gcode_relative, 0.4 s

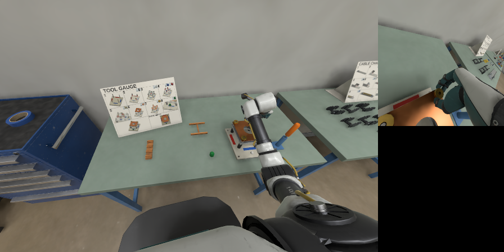R 505 -516 964, 1 0 -100, 56 -83 0, 19, tips 14 28 124, 24 63 126, 5 62 125, -10 41 57, -22 42 51. Base. Head -12 48. Camera 73 -22 1502, 65 -14 -75, -21 -98 0

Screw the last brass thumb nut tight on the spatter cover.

G91 G1 X0.1 Y-0.1 Z0.5 A0.1 B-0.2 C-44.9 S4.4
M100 (ring) -0.3 1.2 -0.6
